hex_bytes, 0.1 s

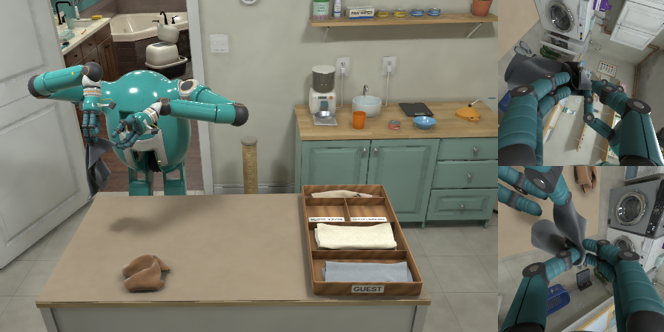R -570 675 1445, -1 87 -50, -1 -50 -87, 1, tips 0 -8 143, 12 9 145, -12 10 145. L -497 694 1475, -63 22 -75, 4 -95 -31, 30, tips 0 24 145, 12 -23 146, -12 -22 146. Base. Camera 1878, -2 48 87, 100 3 0

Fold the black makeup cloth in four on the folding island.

800800800800800800FFF800800800800800800800800800800801853800800800C7B800800800800800800800800800800800800
